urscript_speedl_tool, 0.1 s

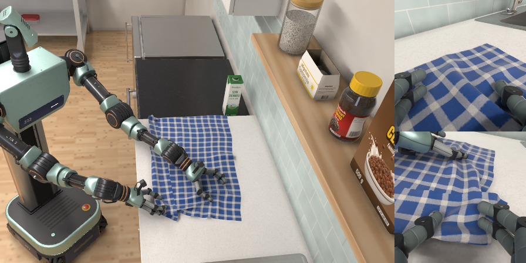R -32 1264 932, 86 49 15, 27 -18 -95, 45, tips 0 -32 145, 12 30 146, -12 31 147. L 192 1267 1018, 81 34 -48, -53 10 -84, 88, tips 0 53 146, 12 -52 147, -12 -52 147. Camera 2194, 6 68 73, 100 -9 0

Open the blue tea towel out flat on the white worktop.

speedl(in_tool([0.032, 0.009, -0.018, 0.00, 0.00, 0.00]), a=5) # right
rq_move(175) # right
set_thumb([0.000, 0.054, 0.000]) # right
set_index([0.000, -0.041, 0.000]) # right
set_middle([0.000, -0.050, -0.005]) # right
speedl(in_tool([0.027, 0.002, -0.013, 0.00, 0.00, 0.00]), a=5) # left
rq_move(99) # left
set_thumb([0.000, -0.082, 0.005]) # left
set_index([0.000, 0.083, 0.000]) # left
set_middle([0.000, 0.084, 0.000]) # left
